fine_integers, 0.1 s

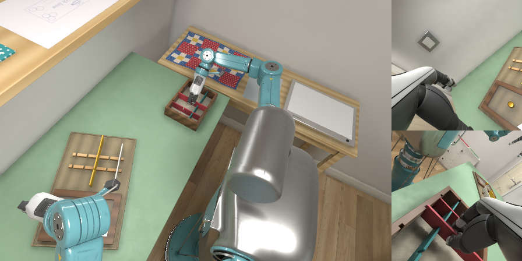R 385 -465 874, 3 5 -100, 6 100 5, 0, tips 15 39 124, 21 54 125, 4 53 126. L 504 260 1156, 0 0 -100, -100 0 0, 96, tips 15 12 123, 21 -106 124, 4 -106 125. Base. Camera 273 341 1779, 4 -58 -81, -92 -33 19
38524,-46549,87397,983,31102,820,0,1539,3910,12436,2071,5385,12528,434,5305,12600,50439,25986,115647,22214,-22213,-1,9600,1520,1197,12310,2119,-10566,12424,412,-10619,12530,0,0,0

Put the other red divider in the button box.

38475,-46462,87097,983,31105,824,36,1608,4919,12082,2031,4774,12306,456,4859,12396,50431,25990,115649,22214,-22214,0,9600,1520,1197,12310,2119,-10566,12424,412,-10619,12530,-2,-23,0
